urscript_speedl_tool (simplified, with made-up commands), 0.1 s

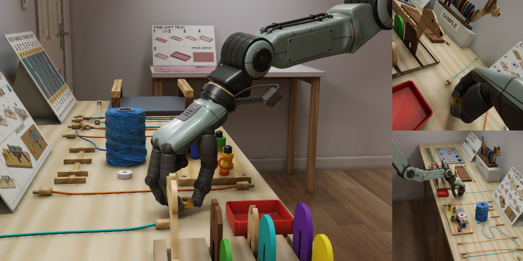R -16 292 814, 0 100 0, -90 0 -43, 19, tips 18 36 148, 30 73 149, 7 75 149, -13 52 67. Camera 318, 0 21 98, 100 -1 0

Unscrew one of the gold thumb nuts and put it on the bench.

speedl(in_tool([-0.006, 0.007, 0.012, 0.00, 0.00, 0.00]), a=5)
rq_move(245)
set_thumb([0.000, 0.000, 0.000])
set_index([0.000, 0.000, 0.000])
set_middle([0.000, 0.000, 0.000])
set_ring([0.000, 0.000, 0.000])
